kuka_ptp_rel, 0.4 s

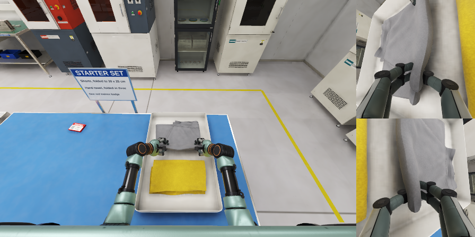R joints -3 -6 94 19 -58 -14, 525 -118 45, 54 36 -76, 82 -1 57, 4, tips 0 -11 144, 12 11 145, -12 11 145. L joints -1 -8 89 27 -58 -20, 526 76 44, 50 -49 -72, -82 0 -57, 4, tips 0 10 143, 12 -11 145, -12 -10 145. Torso joints 824. Base. Head 0 50. Camera 130 0 781, 64 0 -77, 0 -100 0

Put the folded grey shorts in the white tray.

R: PTP_REL {A1 -0.82, A2 0.05, A3 -0.55, A4 0.39, A5 1.25, A6 -0.62}
R: GRIP(0.0)
L: PTP_REL {A1 -0.77, A2 0.03, A3 -0.63, A4 0.49, A5 1.17, A6 -0.86}
L: GRIP(0.0)
